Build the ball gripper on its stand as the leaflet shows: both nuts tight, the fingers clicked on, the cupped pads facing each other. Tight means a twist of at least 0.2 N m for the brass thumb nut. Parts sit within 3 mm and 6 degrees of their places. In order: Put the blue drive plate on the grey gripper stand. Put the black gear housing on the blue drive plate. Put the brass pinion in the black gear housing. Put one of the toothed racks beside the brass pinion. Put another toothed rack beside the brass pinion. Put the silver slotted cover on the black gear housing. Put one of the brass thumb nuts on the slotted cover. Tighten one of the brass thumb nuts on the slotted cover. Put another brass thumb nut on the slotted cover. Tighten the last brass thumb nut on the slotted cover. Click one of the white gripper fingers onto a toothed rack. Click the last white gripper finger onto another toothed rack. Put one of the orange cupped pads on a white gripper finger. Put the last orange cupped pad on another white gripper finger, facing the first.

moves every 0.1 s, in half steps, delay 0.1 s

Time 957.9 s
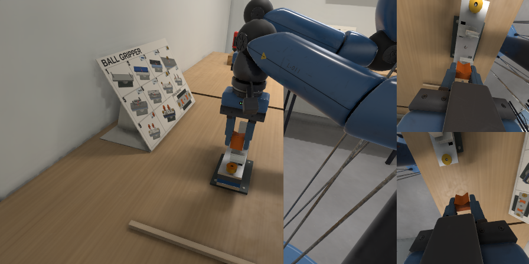C531 R540563412499600499405500532033e616518389 L528573358500600500595500468033e569519290

L502520499
L502520499
hold
hold
hold
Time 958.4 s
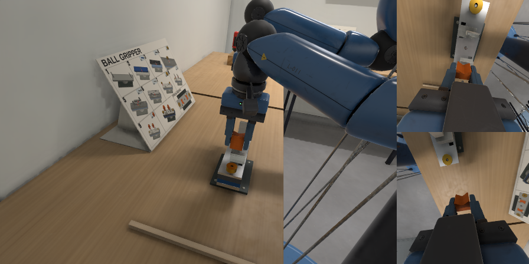C531 R540564411499600499405500532033e616518389 L528573358500600501595500468033e569519290

hold
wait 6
L501516497
L501512497
L502510496
L502506496
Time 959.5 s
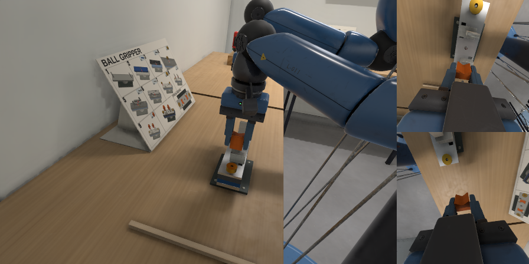C531 R540564412499600499405500532033e616518389 L528573358500600501595500468033e570519290

hold
L502504499
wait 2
L502504499497500499514
L502502499497500499513
hold
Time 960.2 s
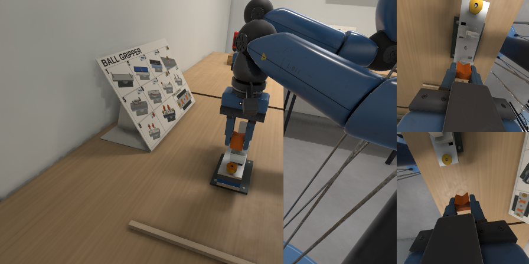C531 R540563412499600499405500532033e616518389 L528573358500600501595500468033e569519290

hold
hold
hold
hold
hold
R501500497 L498496497
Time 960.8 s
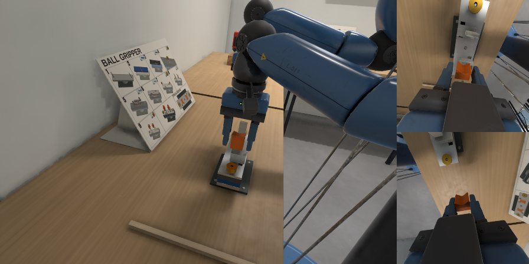C531 R540563412499600499405500532033e616518389 L528573358500600500595500468046e569519290

R500500493 L496492491
R498498487 L493488483
R497498481 L491482475
R497498473 L490476466
R497496466 L488474460
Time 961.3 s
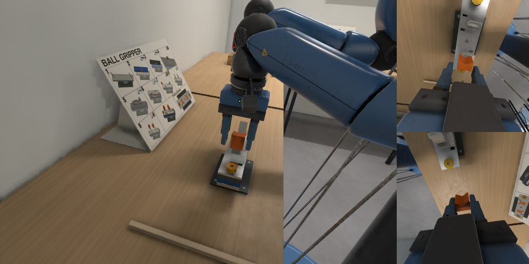C531 R539563407500600500405500532033e616518389 L526569353500600500595500468046e571519287

R496496464 L486476457
R495498463 L483480453500502500503
R496498462 L482486452
R497496463 L480492451500500500506
R496496464 L477494448
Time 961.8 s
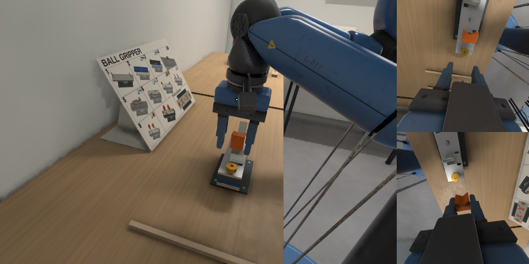C531 R538562397500600500405500532033e617518392 L521564340500600501595500468046e576519283

R494498466 L479496447498500501508
R496498464 L479496447
R496498464 L479496447
R493498464 L480494448
R493500464499500498500 L480494448498500501504
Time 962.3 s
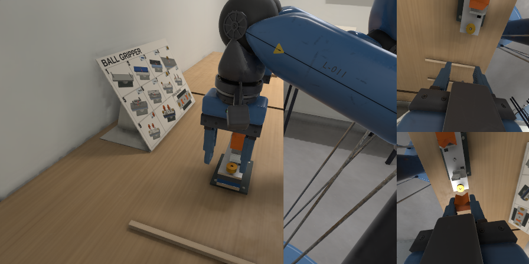C531 R537562387499600500405500532033e615518394 L516562325500600501595500468054e582518282

R494502466 L480496451
R492502467 L481496453
R493500471 L482496459
R496500476 L485496467
R496502483 L490496478
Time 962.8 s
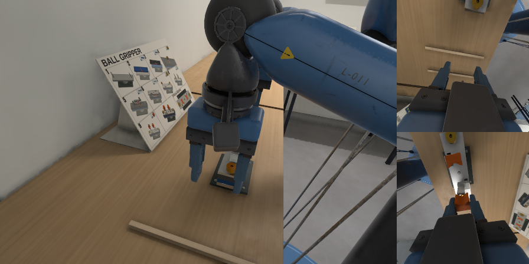C531 R535562379500600499405500532033e612519395 L511561313500600500595500467058e584518284

R496500491 L494498487
L496500493
hold
hold
hold
R502500499
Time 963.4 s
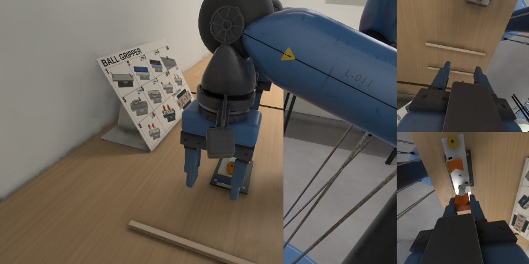C531 R534562377500600499405500532033e611519395 L510561311500600500595500467058e584518285

hold
R500500500
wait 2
R502502499
R503504498
R503504498
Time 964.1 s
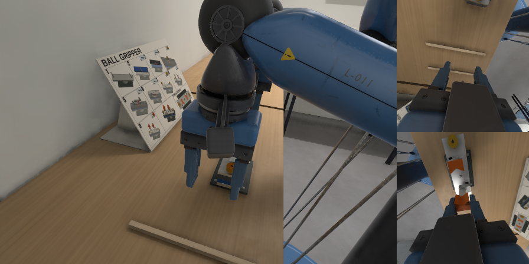C531 R535563377500600499405500532033e612519395 L510561311500600500595500467058e584518285

R500504500
R500506500
R500506500
R500506500
R500506500
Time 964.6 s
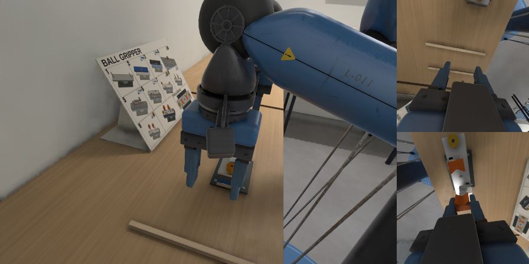C531 R535564377500600499405500532033e612519395 L510561311500600500595500467058e584518285

R502508499
R500500500
hold
hold
hold
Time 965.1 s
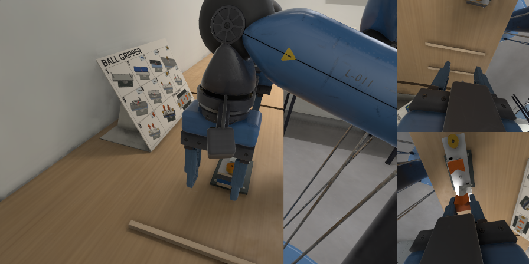C531 R535564377500600499405500532033e612519395 L510561311500600500595500467058e584518285

R502498499
hold
hold
hold
hold
R498500501
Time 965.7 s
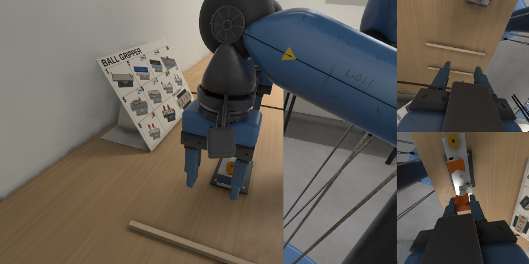C531 R535564377500600499405500532033e612519395 L510561311500600500595500467058e584518285

R498502501
R500504500
R500504500
R500506500
R500510500
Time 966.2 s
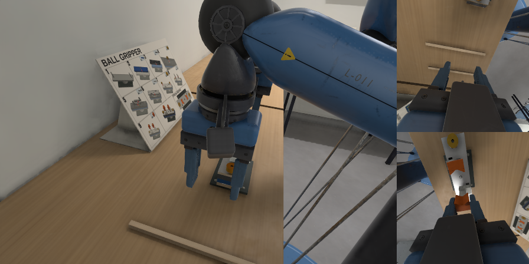C531 R535565377500600499405500532033e612519395 L510561311500600500595500467058e584518285

R501510502
R501510502
R500512500
R500512500
R500510500
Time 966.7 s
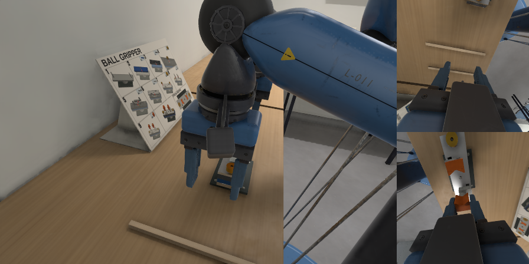C531 R535568377500600499405501532033e612519395 L510561311500600500595500467058e584518285

R501510502
R501510502
R502510499
R502510499
R500508500
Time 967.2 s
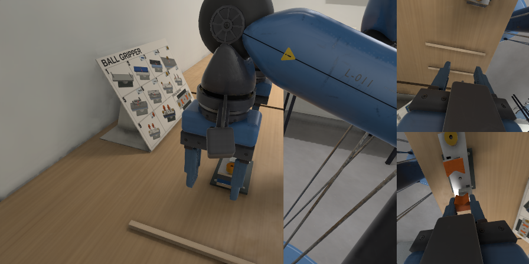C531 R535571377500600499405500532033e613519395 L510561311500600500595500467058e584518285

R503506501
R502504499
R502504499
R500506500
R500500500
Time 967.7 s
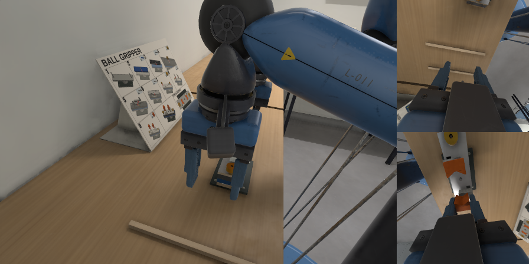C531 R535573377500600499405500532033e613519395 L510561311500600500595500467058e584518285

hold
hold
hold
hold
hold
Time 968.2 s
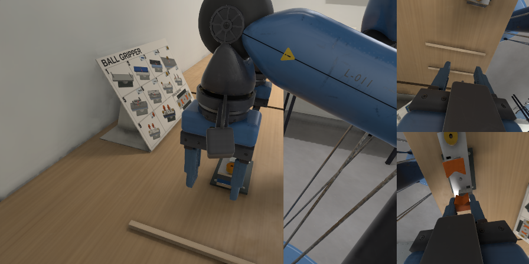C531 R535572377500600499405500532033e613519395 L510561311500600500595500467058e584518285

R500500500500500500515
R500500500
hold
hold
hold
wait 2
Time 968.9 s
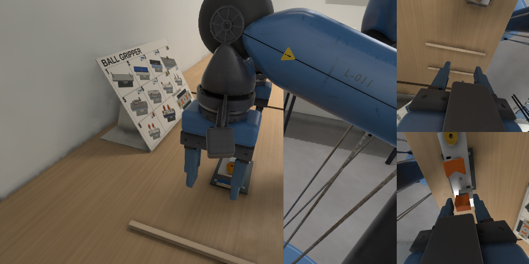C531 R535573377500600499405500532048e613519395 L510561311500600500595500467058e584518285

hold
R502496503
R504492509
R507486517
R507478524
R510472534
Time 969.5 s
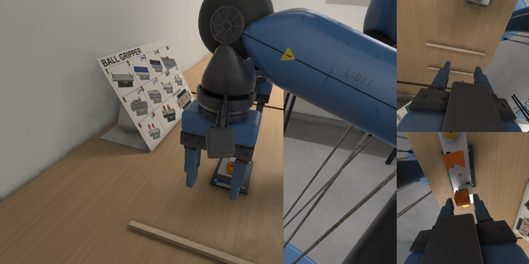C531 R536569381500600499405500532048e615518395 L510561311500600500595500467058e584518285

R512470540502500499500
R506472549
R499478553502500499504
R494484557
R488488558501500502506
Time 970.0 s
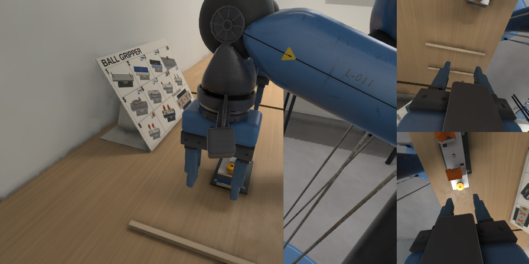C531 R537563395501600499405501532048e616518392 L510561311500600500595500467058e584518285

R488492558
R490492557502500499508
R488492558
R487494559
R488494558
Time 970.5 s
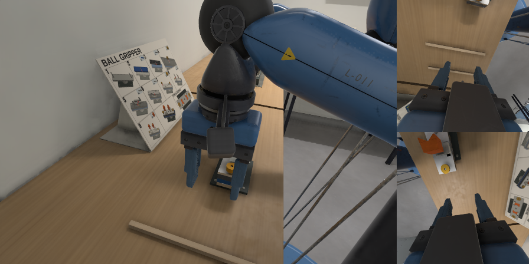C531 R534561411500600500405501532056e609519391 L510561311500600500595500467058e584518285

R490494554500500500504
R492494546
R494496538
R495498525
R497500514
